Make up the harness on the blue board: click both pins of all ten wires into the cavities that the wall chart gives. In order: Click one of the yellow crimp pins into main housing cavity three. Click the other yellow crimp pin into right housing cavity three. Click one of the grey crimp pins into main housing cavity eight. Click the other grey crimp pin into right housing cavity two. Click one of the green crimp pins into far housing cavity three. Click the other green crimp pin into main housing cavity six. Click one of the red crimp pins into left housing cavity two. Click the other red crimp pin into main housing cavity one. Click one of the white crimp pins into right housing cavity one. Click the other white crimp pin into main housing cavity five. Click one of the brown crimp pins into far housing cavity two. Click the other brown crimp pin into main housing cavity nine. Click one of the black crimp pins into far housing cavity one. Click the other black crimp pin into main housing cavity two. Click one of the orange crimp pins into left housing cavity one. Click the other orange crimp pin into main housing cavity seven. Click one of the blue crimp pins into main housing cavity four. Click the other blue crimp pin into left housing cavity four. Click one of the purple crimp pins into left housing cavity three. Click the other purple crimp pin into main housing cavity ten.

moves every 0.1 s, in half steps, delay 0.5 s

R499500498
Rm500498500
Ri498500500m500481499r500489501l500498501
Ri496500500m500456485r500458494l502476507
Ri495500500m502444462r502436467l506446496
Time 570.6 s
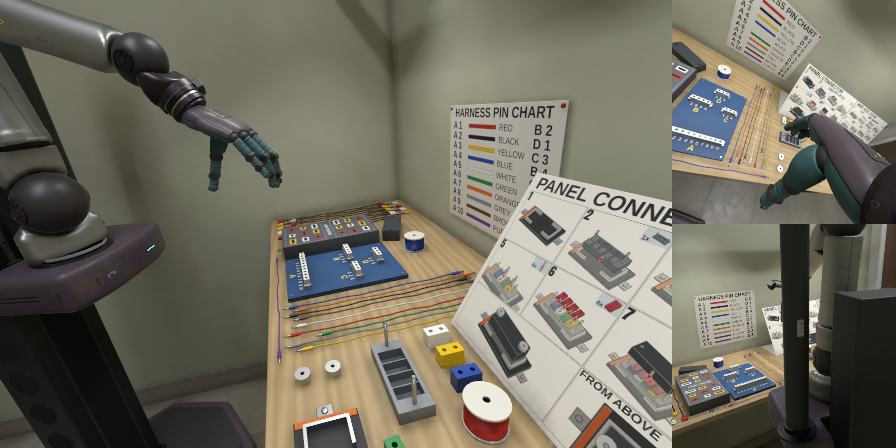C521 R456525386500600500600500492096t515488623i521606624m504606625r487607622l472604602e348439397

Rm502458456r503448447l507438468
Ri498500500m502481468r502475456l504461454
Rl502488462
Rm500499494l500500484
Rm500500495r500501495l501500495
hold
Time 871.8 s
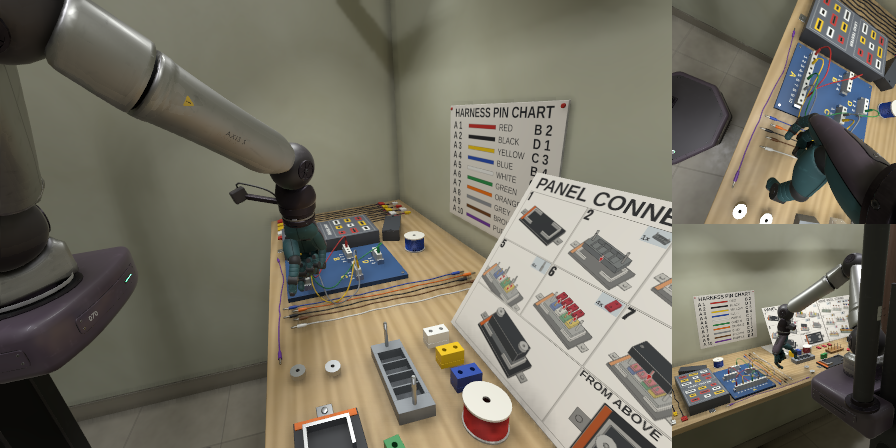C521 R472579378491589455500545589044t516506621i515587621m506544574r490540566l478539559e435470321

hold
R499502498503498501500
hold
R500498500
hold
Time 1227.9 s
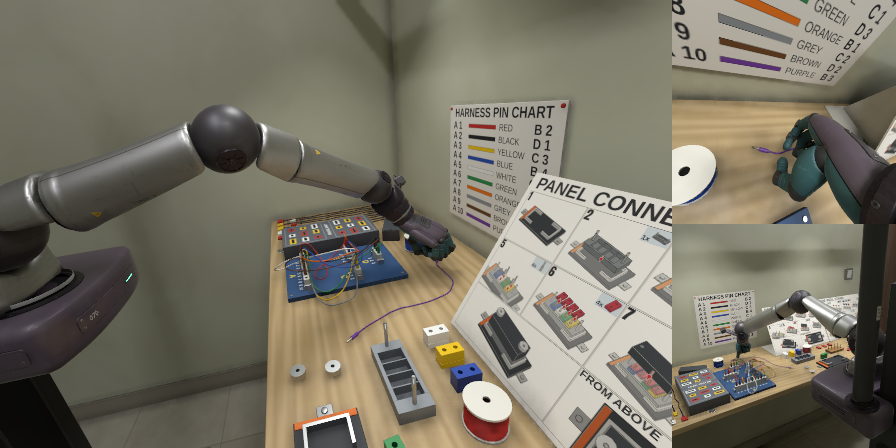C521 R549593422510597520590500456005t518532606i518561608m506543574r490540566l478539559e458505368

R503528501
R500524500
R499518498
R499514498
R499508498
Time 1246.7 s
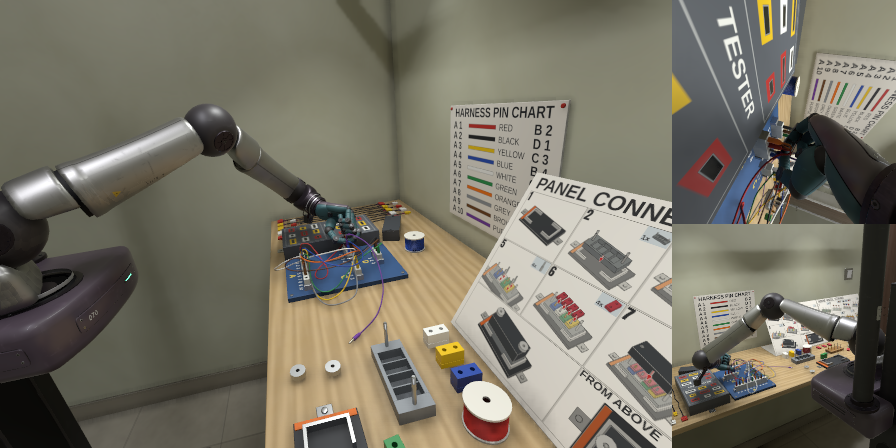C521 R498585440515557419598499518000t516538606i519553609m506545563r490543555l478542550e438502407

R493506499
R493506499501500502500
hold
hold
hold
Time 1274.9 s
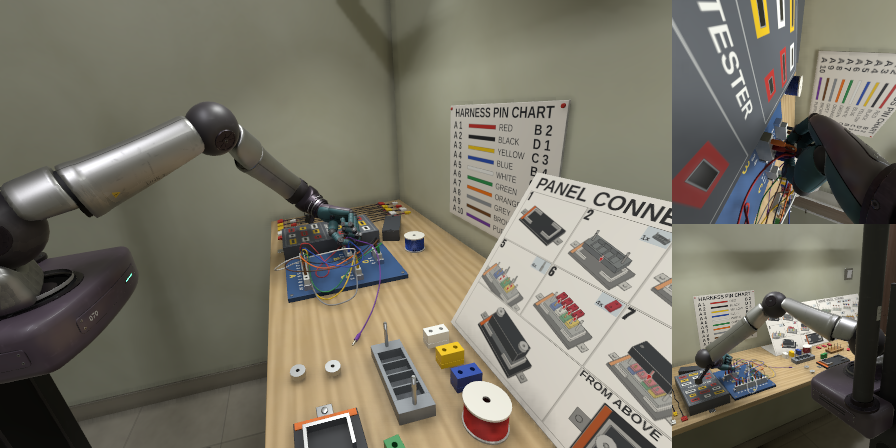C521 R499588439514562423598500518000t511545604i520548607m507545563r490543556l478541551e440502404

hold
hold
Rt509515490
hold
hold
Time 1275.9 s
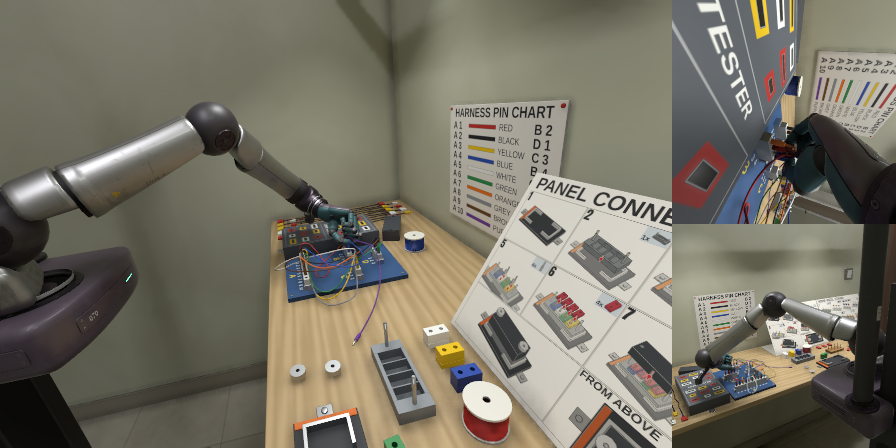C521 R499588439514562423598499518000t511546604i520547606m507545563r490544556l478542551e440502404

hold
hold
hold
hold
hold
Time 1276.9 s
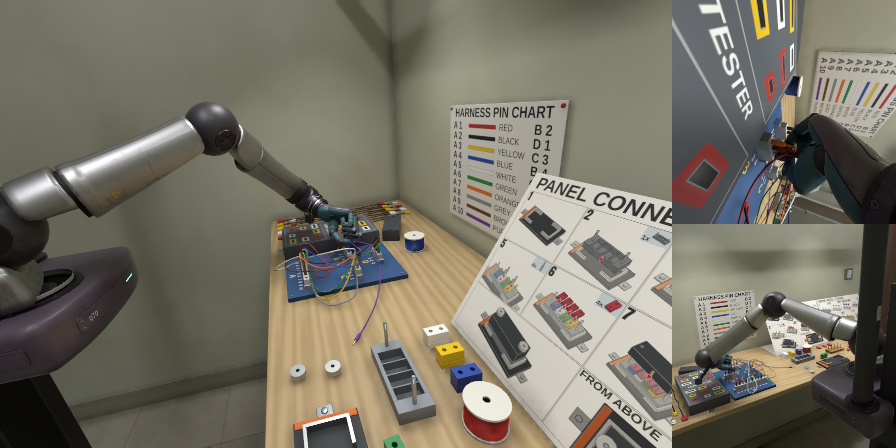C521 R499588439514562423598500518000t511547604i520547606m507545563r490544556l478542551e440502404

hold
hold
hold
hold
hold
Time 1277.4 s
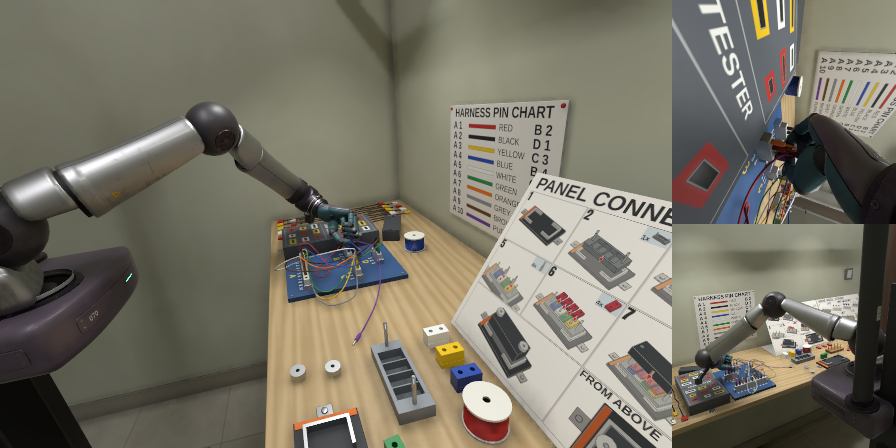C521 R499588439514562423598500518000t511547604i520547606m507545563r490544556l478542551e440502404

hold
hold
hold
hold
hold
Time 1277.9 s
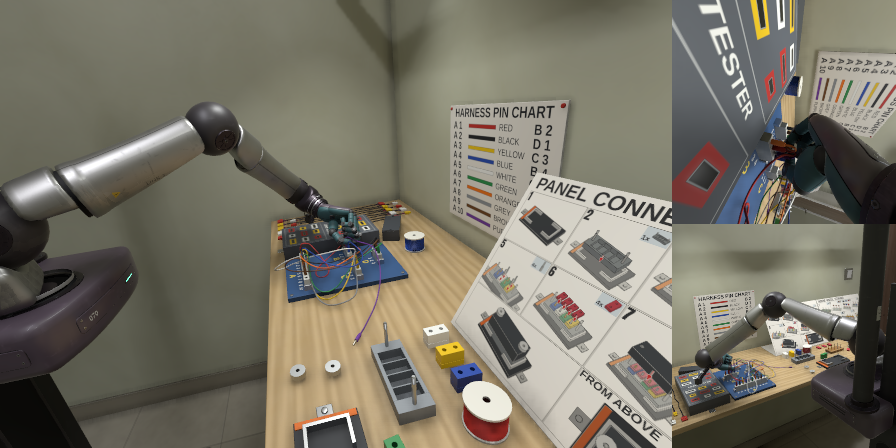C521 R499588439514562423598500518000t511547604i520547606m507545563r490544556l478542551e440502404

hold
hold
hold
hold
hold
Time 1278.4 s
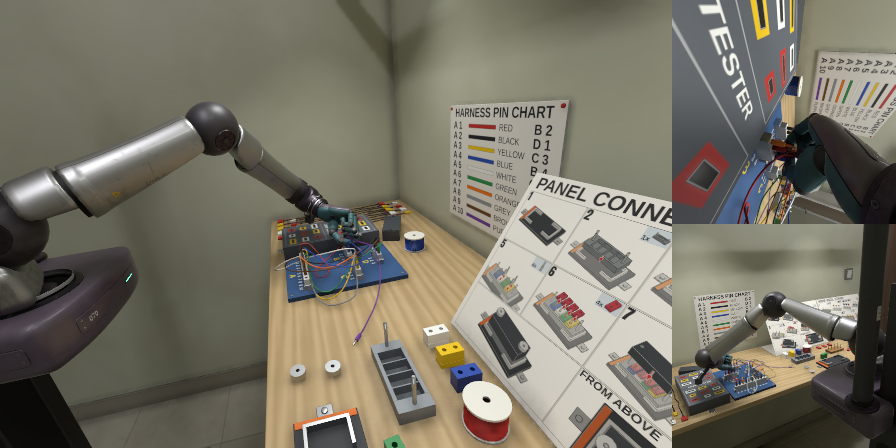C521 R499588439514562423598500518000t511547604i520547606m507545563r490544556l478542551e440502404

hold
hold
hold
R492500502t509513491i503486488
R494498501t507506496i502493494m500500502r500498502l500499502
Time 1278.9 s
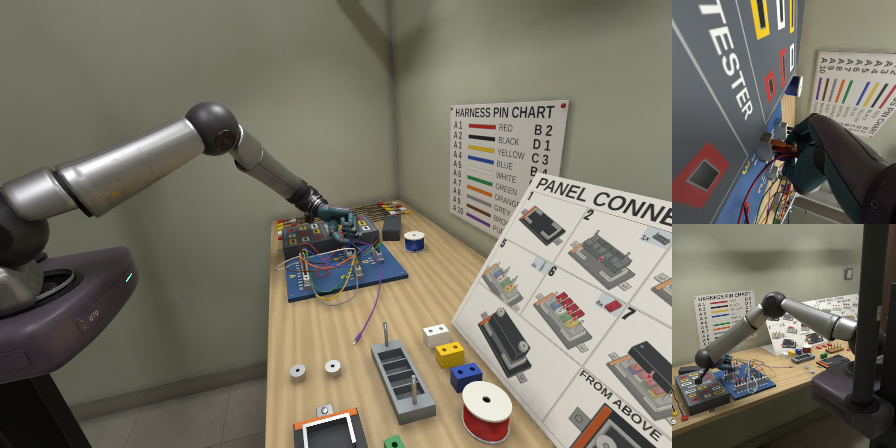C521 R499588439514562423598500518000t511547604i520547606m507545563r490544556l478542551e440502404

R494496501t504494501i499506500m500499507r500499503l500498503
Rt502487503i498513501m500497508r500496507l501498507
R495494503t503488503i498512501m499499509r500498507l501498506
R497490504t504490503m499500507
R497484504t506495500m499502506r500501503l500500502
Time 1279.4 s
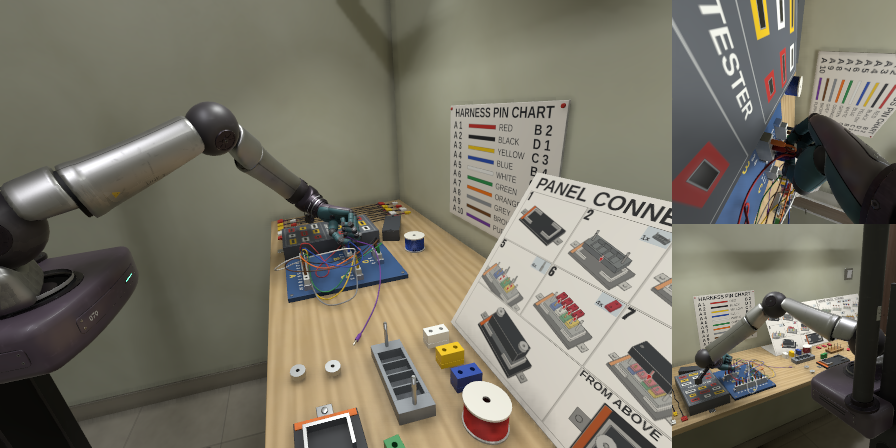C521 R499588439514562423598500518000t511547604i520547606m507545563r490544556l478542551e440502404

R499480503t505498500r500500502
R498480501l500500501
R497484499t500501500m500500499
hold
Rm500500498
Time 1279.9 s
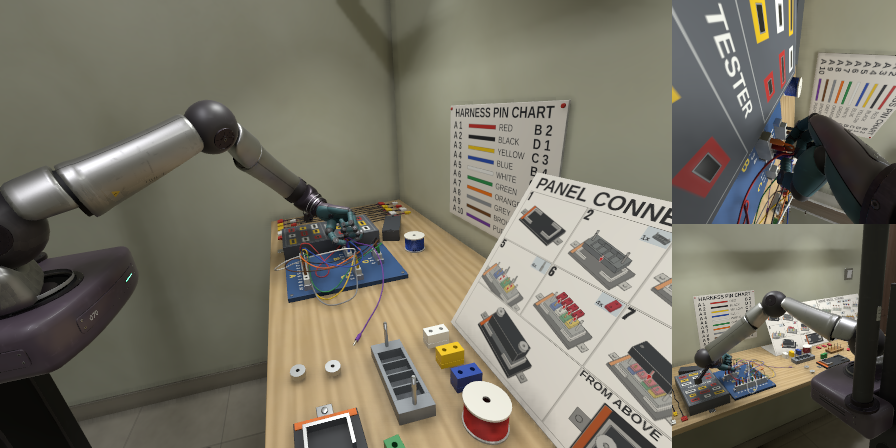C521 R498587440514562423598500518002t513534607i518560607m506543573r490540564l479539558e439501404

R499496498
hold
hold
hold
Rt500501500i500499500
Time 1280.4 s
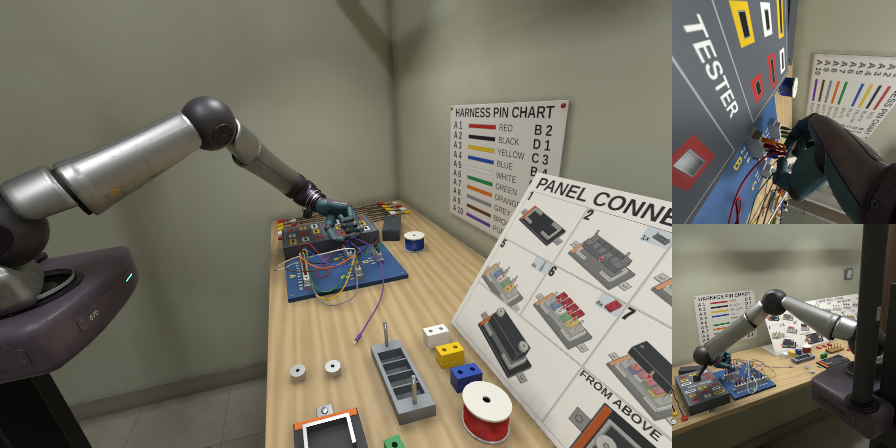C521 R498584440515562423598500519004t518533607i518561608m506544575r490540566l479539559e439499404

R499500498t501503498i501497498m500500499r500500499l500500499
Rt500504500i500496501m500499500r500501500l501500500
Ri500496501l501500500
R497500499t500502501i500496501m500500501l500500501
Rt500502500i501495499
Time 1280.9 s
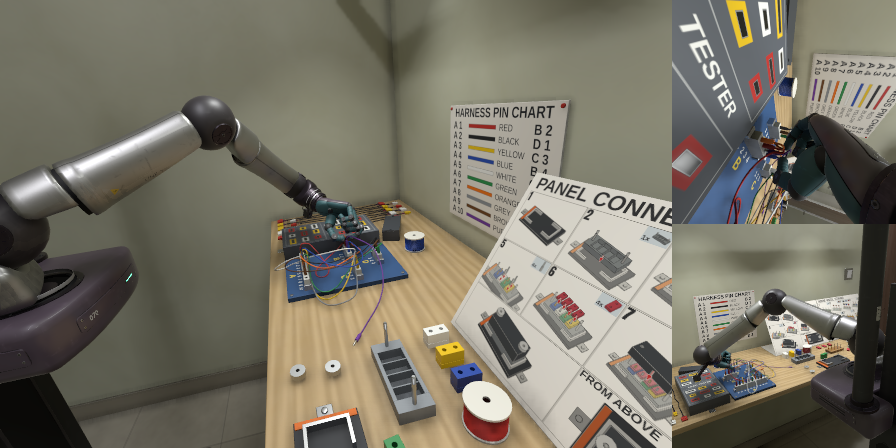C521 R498583440514562423598500518004t517533606i518561607m506544574r490540566l479539559e439499404

Ri501494499
Rt500497500r500499500
Ri500495499
Ri501495499
Rt501501499i500499499
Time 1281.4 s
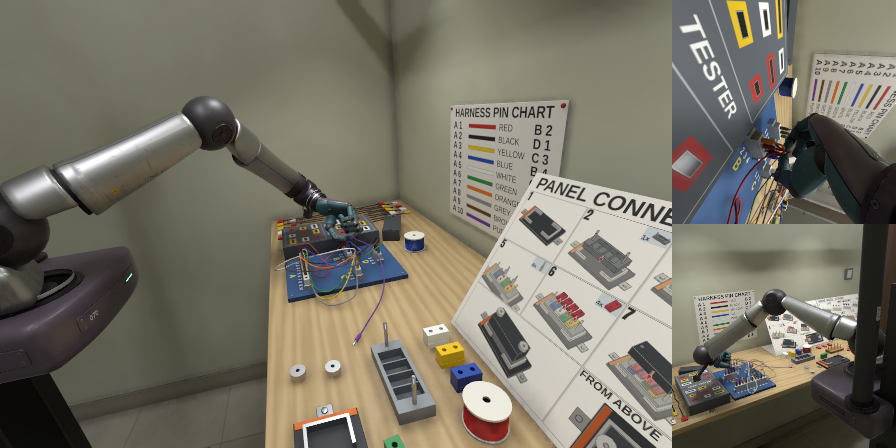C521 R498584440515562423598500518000t517537606i518557608m506543574r490541566l479539559e439499404

Rt502510496i502493496m500500498r500501498l500500498
Rt502517492i502488491m500500497r500500497l501500497
Rt502518490i503486489m500500497r500500497
Rm500500497r500500497l501501497
Rt503517490i504485489m500500497r500500497
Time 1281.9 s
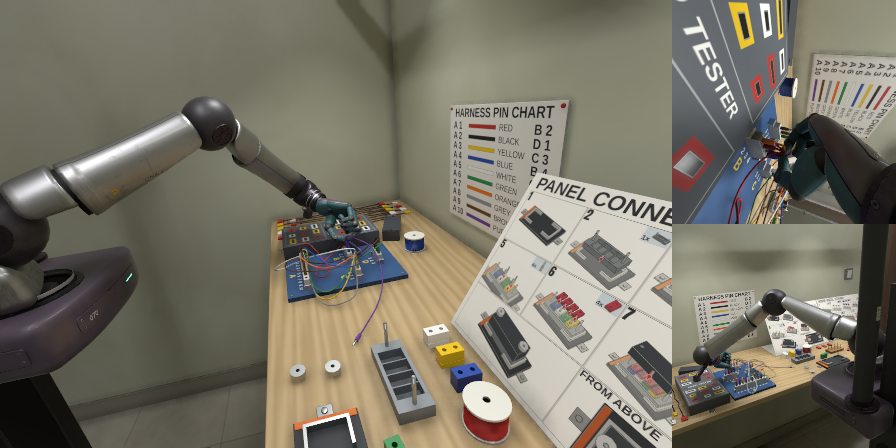C521 R498584441514562423598500518000t517535606i519551608m506543574r490540566l479539560e439499404

Rt502515491i503486490m500500497r500500497l500500498
Rt502512493i503488492m500500497r500500497l500500498
Rt502509495i502491494m500500497l500500498
Rt501506497i501494496r499501499l500501499
Rt501503499i501496498m500501500
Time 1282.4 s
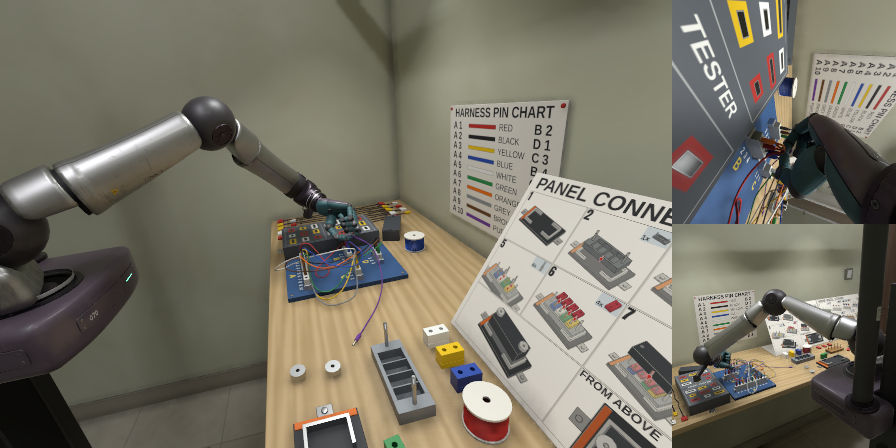C521 R498584440514562423598500518000t517539605i520550607m506544571r490540563l479539557e439499404

Rm500500502r500501502l500500502
R497502499m500500503
Rr500500502
Rm500500502l501499501
Rr500500501
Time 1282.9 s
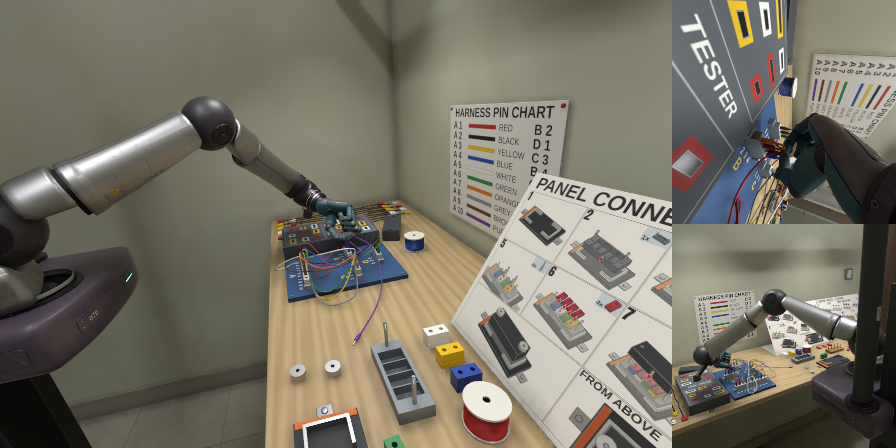C521 R498584440515562423598500518000t517539606i520550608m506544567r490540559l479540554e439499404

hold
hold
hold
hold
hold
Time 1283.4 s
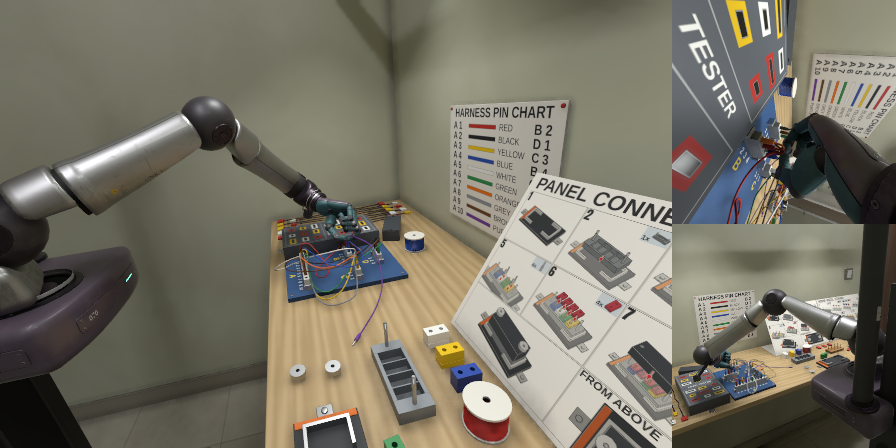C521 R498584440515562423598500518000t517539606i520550608m506544569r490541562l479540556e439499404

hold
hold
hold
hold
Rt501502499i500499498m500500501r500500501l500500501
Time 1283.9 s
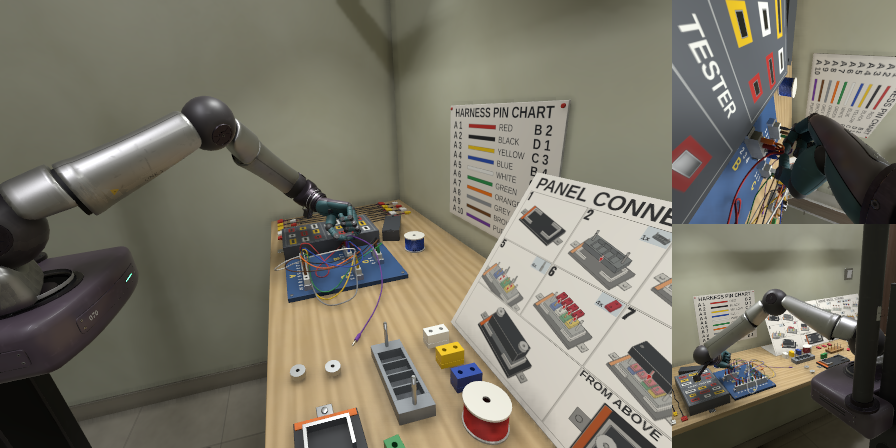C521 R498584440515562423598500518000t517539606i520550608m506544570r490541562l479539556e439499404

Rt500498500i499505499m500500503r500500502l500500502
Rt500496500i499509500m500500504l500500503
Rt500495501i498509500m500500502r500500502l500500502
Rt501496501i499507501m500500501r500500502l500500502
Ri499502500
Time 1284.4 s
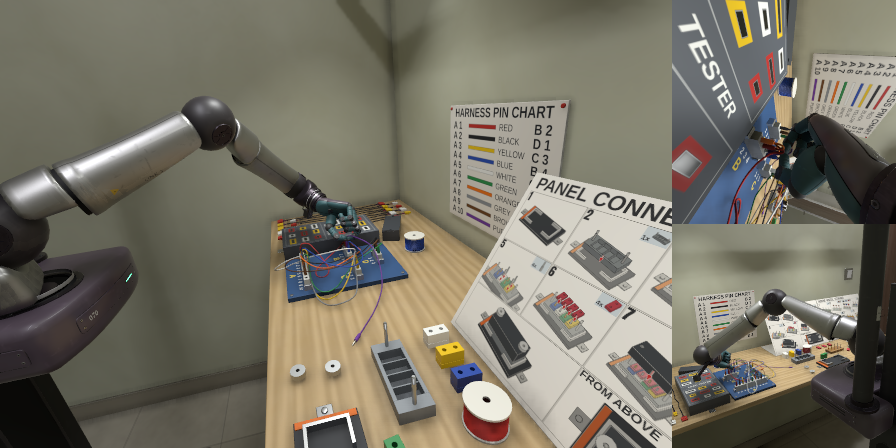C521 R498584440515562423598500518000t517539606i520550608m506544570r490541562l479539556e439499404

Rt500499500m500500501
R500498496t500505500i501495500
hold
Ri501495500
R498498496i500495500
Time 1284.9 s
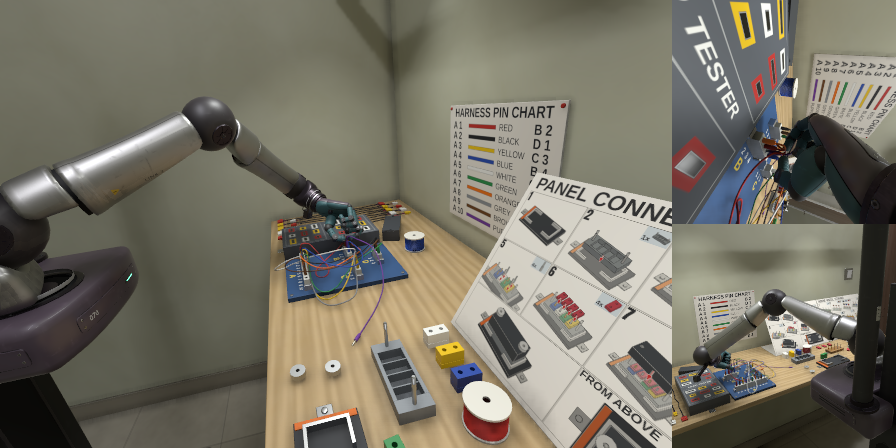C521 R498584440514562423598500518002t517535606i518560608m506544574r490541565l479539559e439499404

Ri500495500
Ri500495500
Rt500504500i501495499
Rt500500499i500499499
Rt500505497i501495497m500500499r500500499l500500499
